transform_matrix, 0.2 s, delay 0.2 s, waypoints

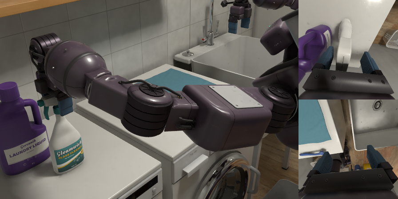R 622 -326 1099, 1 0 -100, 0 -100 0, 94. L 643 613 1089, 0 0 -100, -100 0 0, 75. Camera -145 1006 1544, 63 -61 -47, -71 -70 -4
right matrix: 1.000 0.001 0.007 0.622 0.001 -1.000 -0.003 -0.326 0.007 0.003 -1.000 1.099; gripper: 0.094
left matrix: 0.000 -1.000 0.001 0.643 -1.000 0.000 0.001 0.613 -0.001 -0.001 -1.000 1.089; gripper: 0.075

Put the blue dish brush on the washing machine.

right matrix: 1.000 0.000 0.000 0.621 0.000 -1.000 0.000 -0.326 0.000 0.000 -1.000 1.099
left matrix: 0.009 -1.000 0.005 0.640 -1.000 -0.009 0.008 0.613 -0.008 -0.005 -1.000 1.093
